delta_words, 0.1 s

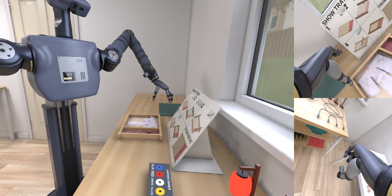R -479 314 180, -1 100 0, 88 1 -48, 19, tips 17 23 106, 17 71 108, 6 44 74, -10 40 66, -21 39 60. L 105 245 959, 0 100 0, -93 0 36, 96, tips 15 12 123, 21 -106 124, 4 -106 126, -12 -107 122, -28 -104 103. Base. Camera 408, 0 24 97, 100 -2 0

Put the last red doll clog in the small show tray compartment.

R left 3 up 2 away 2 tipaway 0 open 1t500500500i500499500m500500499r500500500l500500500 L left 3 up 1 away 3 tipaway 0t500500500i500500500m500500500r500500500l500500500 B506500501
